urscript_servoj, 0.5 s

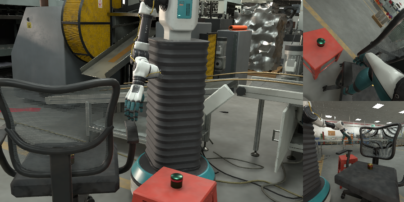R joints -3 11 94 -6 -65 34, 400 -336 725, -11 6 -99, 86 -50 -13, 88, tips 15 -5 125, 21 98 125, 4 99 125, -12 99 122, -28 99 105. Torso joints 381. Camera 1766 -645 1165, -93 25 -26, 26 97 3
servoj([-0.0533, 0.1933, 1.6362, -0.0992, -1.1268, 0.6000])
rq_move(20)
set_thumb([0.015, -0.005, 0.125])
set_index([0.021, 0.098, 0.125])
set_middle([0.004, 0.099, 0.125])
set_ring([-0.012, 0.099, 0.122])
set_little([-0.028, 0.099, 0.105])
set_torso([0.381])

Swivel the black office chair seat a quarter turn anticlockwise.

servoj([0.0462, 0.1647, 1.4913, -0.2183, -1.2657, 0.8851])
rq_move(19)
set_index([0.021, 0.099, 0.126])
set_little([-0.028, 0.100, 0.105])
